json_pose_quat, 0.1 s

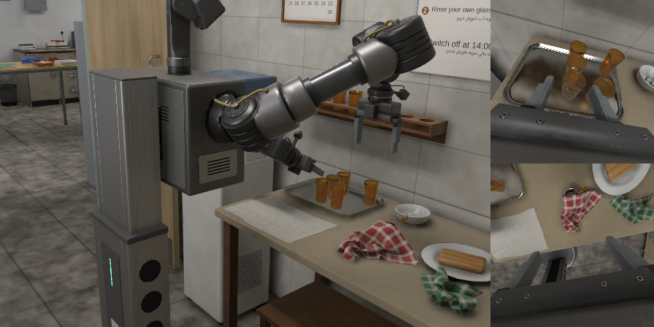R 479 -326 337, 0 0 -100, 0 -100 0, 110. L 623 21 134, 85 0 -53, 0 -100 0, 62. Base. Camera -636 -1086 689, 61 73 -31, 77 -64 2
{"right": {"position": [0.479, -0.326, 0.337], "rotation": [0.000, 1.000, 0.000, 0.000], "gripper": 0.110}, "left": {"position": [0.623, 0.021, 0.134], "rotation": [0.001, 0.874, -0.001, 0.486], "gripper": 0.062}, "base": [0.000, 0.000, 0.000]}

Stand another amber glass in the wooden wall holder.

{"left": {"position": [0.623, 0.015, 0.121], "rotation": [0.003, 0.875, -0.003, 0.484]}}
